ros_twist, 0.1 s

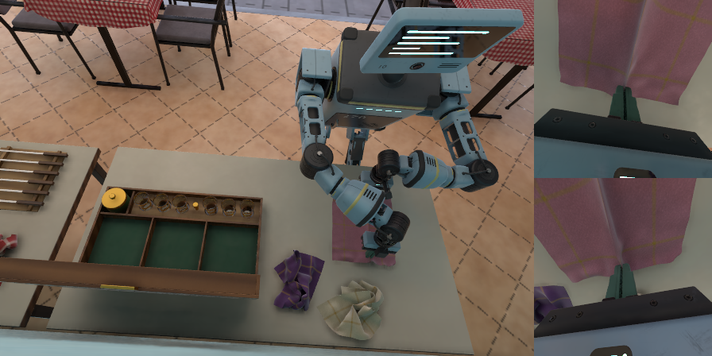R 630 -3 41, 14 -1 -99, 7 100 0, 2. L 385 17 41, 6 0 -100, -7 -100 0, 2. Base. Camera 918 -418 1022, -50 3 -86, -5 100 6

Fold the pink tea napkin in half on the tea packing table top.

right_twist: {linear: {x: -0.004, y: 0.054, z: 0.086}, angular: {x: 0.00, y: -0.03, z: 0.10}}
right_gripper: {position: 0.001}
left_twist: {linear: {x: 0.001, y: 0.037, z: 0.075}, angular: {x: 0.00, y: 0.00, z: 0.00}}
left_gripper: {position: 0.001}
cmd_vel: {linear: {x: 0.000, y: 0.000}, angular: {z: 0.00}}
